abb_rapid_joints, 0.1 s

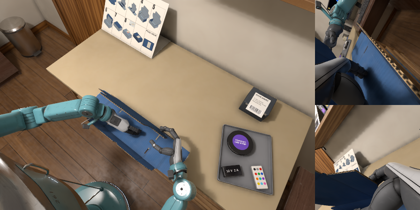R joints 13 19 0 100 88 -54 18, 503 -134 116, -1 99 -17, 100 1 1, 52, tips 15 13 124, 21 80 125, 4 79 125. L joints 38 22 -46 105 43 -65 -40, 481 27 14, 38 1 -92, -10 99 -3, 96, tips 15 14 122, 21 -104 124, 4 -107 125. Torso joints 291. Base. Camera 293 -288 833, 39 29 -87, 61 -79 1
T_ROB_R: MoveAbsJ [13.4,18.7,-0.3,100.0,88.4,-54.0,18.1], vmax, fine, tool0;
T_ROB_R: g_MoveTo 51.6;
T_ROB_R: Set_thumb [15.4,12.8,124.1];
T_ROB_R: Set_index [20.9,80.2,125.2];
T_ROB_R: Set_middle [4.1,78.6,124.8];
T_ROB_L: MoveAbsJ [37.7,21.8,-46.3,105.3,42.7,-64.6,-39.7], vmax, fine, tool0;
T_ROB_L: g_MoveTo 96.0;
T_ROB_L: Set_thumb [14.5,14.1,122.3];
T_ROB_L: Set_index [21.1,-104.5,124.3];
T_ROB_L: Set_middle [4.3,-106.5,125.3];
Set_torso [290.8];
Set_base [0.0,0.0,0.0];

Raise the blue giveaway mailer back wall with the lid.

T_ROB_R: MoveAbsJ [22.2,20.1,-4.3,94.6,81.7,-54.9,32.4], vmax, fine, tool0;
T_ROB_R: g_MoveTo 50.7;
T_ROB_R: Set_thumb [15.5,12.9,124.1];
T_ROB_R: Set_index [21.0,79.9,125.6];
T_ROB_R: Set_middle [4.0,77.8,124.7];
T_ROB_L: MoveAbsJ [37.3,21.9,-46.8,103.9,42.5,-64.4,-40.2], vmax, fine, tool0;
T_ROB_L: g_MoveTo 90.1;
T_ROB_L: Set_thumb [21.5,3.7,125.2];
T_ROB_L: Set_index [24.0,-90.7,127.5];
T_ROB_L: Set_middle [4.2,-106.5,125.4];
Set_base [-0.1,0.0,0.0];
